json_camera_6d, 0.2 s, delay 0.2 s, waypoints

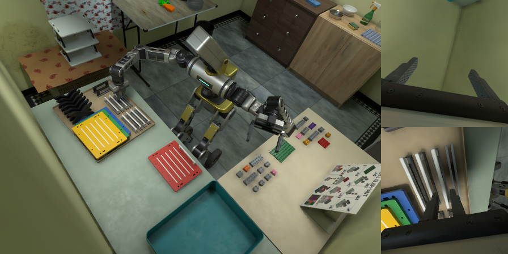R -444 -197 1540, -11 58 81, 70 -52 48, 24. L 291 68 966, -37 82 -43, 93 36 -11, 110. Base. Camera 1268, 12 -57 -81
{"right": {"position": [-0.444, -0.197, 1.540], "rotation": [-0.700, -0.621, 0.351, 0.705, -0.525, 0.477], "gripper": 0.024}, "left": {"position": [0.291, 0.068, 0.966], "rotation": [-0.062, 0.436, 0.898, 0.926, 0.360, -0.111], "gripper": 0.110}, "base": [0.000, 0.000, 0.000]}

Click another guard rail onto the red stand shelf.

{"right": {"position": [-0.468, -0.215, 1.550], "rotation": [-0.697, -0.630, 0.344, 0.708, -0.525, 0.473], "gripper": 0.024}, "left": {"position": [0.291, 0.068, 0.966], "rotation": [-0.053, 0.425, 0.904, 0.925, 0.363, -0.117], "gripper": 0.110}, "base": [0.000, 0.000, 0.000]}
